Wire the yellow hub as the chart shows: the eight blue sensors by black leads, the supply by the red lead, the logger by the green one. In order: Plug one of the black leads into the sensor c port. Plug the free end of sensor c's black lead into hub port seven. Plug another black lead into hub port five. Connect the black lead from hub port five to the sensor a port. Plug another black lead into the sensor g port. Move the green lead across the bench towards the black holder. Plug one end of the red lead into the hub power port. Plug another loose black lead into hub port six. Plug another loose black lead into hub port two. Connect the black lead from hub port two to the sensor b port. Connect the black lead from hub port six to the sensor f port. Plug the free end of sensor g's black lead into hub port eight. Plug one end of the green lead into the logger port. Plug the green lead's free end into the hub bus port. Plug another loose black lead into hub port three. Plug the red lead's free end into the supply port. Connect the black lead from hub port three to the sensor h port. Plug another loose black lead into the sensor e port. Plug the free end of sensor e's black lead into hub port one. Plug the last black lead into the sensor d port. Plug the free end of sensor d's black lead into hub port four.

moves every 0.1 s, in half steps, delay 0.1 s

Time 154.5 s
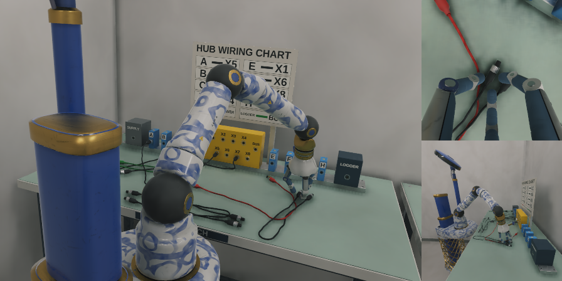C518 R587630524512597523588500452028t500478646i519511647m481511647e512535480

R500506500
hold
Rm498501501
Rm497501502
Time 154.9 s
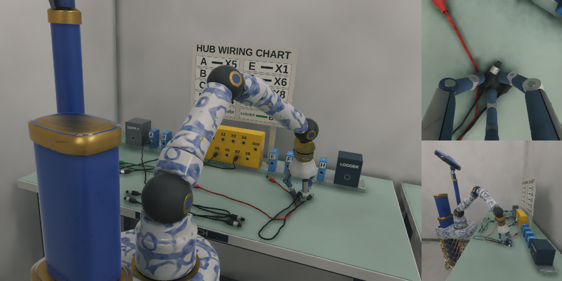C518 R587631524512597523588500452027t500478646i519511647m483510645e513536480

hold
Rm496501502
hold
Rm496502502
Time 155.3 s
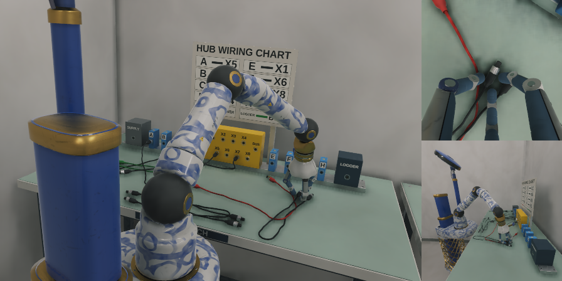C518 R587631524513597523588500452027t500478646i519511647m483510646e513536480

Rm495502502
hold
Rm495502503
Rm494502503
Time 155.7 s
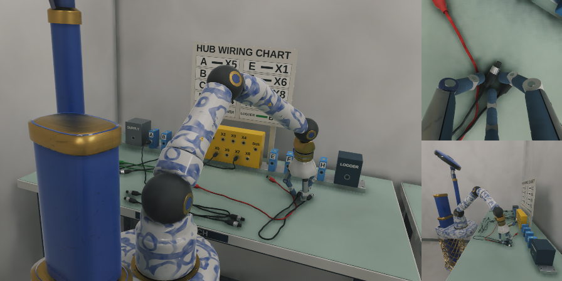C518 R587631524513597523588500452027t500478646i519511647m483510646e513536480

R500504502500500502500t500504500i496498500m501499502
R500506502501500506500t500505500m503498501
R500510502504500509500i496498500
R500512502504500511500t500505500i495498500m504498500
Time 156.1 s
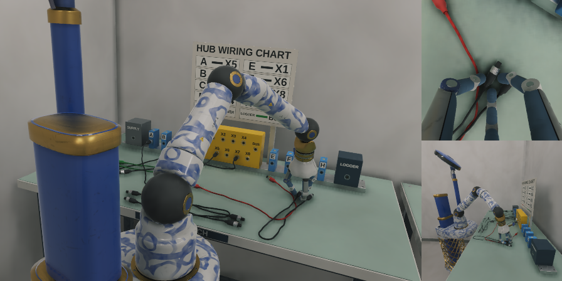C518 R587631524511597523588501453022t500481646i517510647m484509646e514536480

R500510500504500511500t500500501i496497500m502498501
R502510500502500510500t500499500i501500500m501498502
R500510502501500506500t500506498i495496497m501499500
Rt500513494i488492493m506496496
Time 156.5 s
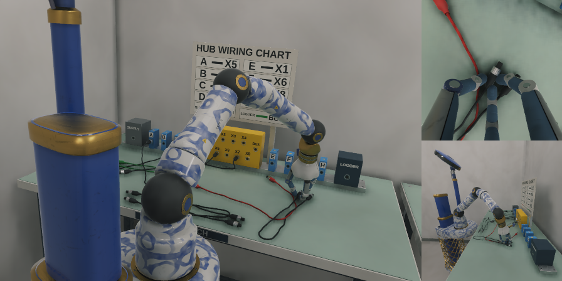C518 R587632524504597525588509453014t500481647i514509647m492505645e518538480

Rt500519490i481488488m512493491
Rm512491491
Rt500517492i485488489m513490491
hold
